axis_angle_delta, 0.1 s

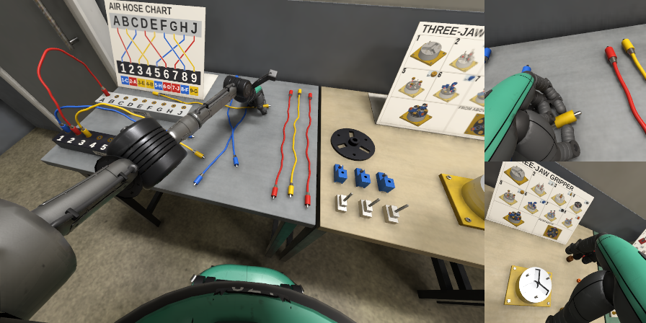R 296 -501 423, 1 0 -100, 86 -51 1, 96, tips 15 -12 123, 21 106 124, 4 106 125, -13 107 122, -28 104 102. L 719 -31 -3, 4 -46 -89, -100 -8 0, 7, tips 18 -31 106, 18 -63 108, 7 -44 73, -10 -40 66, -22 -39 60. Base. Head 5 48. Camera 126 6 473, 57 6 -82, 8 -100 -1

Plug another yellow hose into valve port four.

right position: 0.1 0.0 0.0
left position: -0.1 0.0 -0.3; rotation: -0.10 1.00 -0.02 0.2; gripper: 0.4; thumb: 0.0 -0.1 0.0; index: 0.0 0.5 0.0; middle: 0.0 0.0 0.1; ring: 0.0 0.0 0.0; little: 0.0 0.0 0.0
base: 0.0 0.0 0.0
head: 0.0 -0.1
